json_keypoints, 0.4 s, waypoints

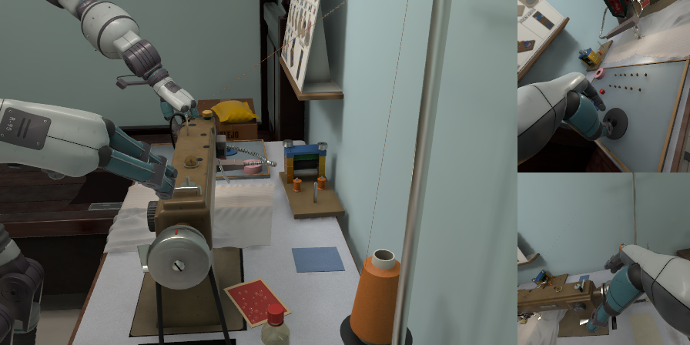R 552 -452 306, 12 70 -71, 98 -18 0, 119, tips 21 -14 152, 30 130 154, 6 130 155. L 498 356 60, 16 10 -98, -84 54 -8, 18, tips 21 -31 153, 23 -84 155, 9 -54 93. Base. Camera 750 -984 547, -3 91 -41, 100 3 -2
{"right": {"points": [536.8, -535.9, 390.7, 483.3, -440.0, 306.0, 620.1, -464.6, 305.8], "thumb": [21.4, -13.6, 151.9], "index": [29.9, 129.6, 153.6], "middle": [5.8, 130.3, 154.5]}, "left": {"points": [478.9, 343.6, 177.8, 482.0, 366.0, 58.5, 513.5, 345.8, 61.5], "thumb": [21.5, -31.4, 153.3], "index": [23.1, -84.3, 154.7], "middle": [8.8, -54.4, 92.8]}, "base": [0.0, 0.0, 0.000]}

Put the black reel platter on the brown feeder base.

{"right": {"points": [537.1, -535.8, 390.5, 483.5, -439.9, 305.8, 620.3, -464.6, 305.5], "thumb": [21.3, -13.4, 152.0], "index": [30.0, 129.5, 153.6], "middle": [5.7, 130.2, 154.5]}, "left": {"points": [479.4, 348.1, 152.3, 482.6, 370.5, 33.0, 513.8, 350.5, 35.8], "thumb": [21.5, -31.3, 153.3], "index": [23.0, -84.4, 154.7], "middle": [8.8, -54.4, 92.9]}, "base": [0.1, -0.1, 0.000]}
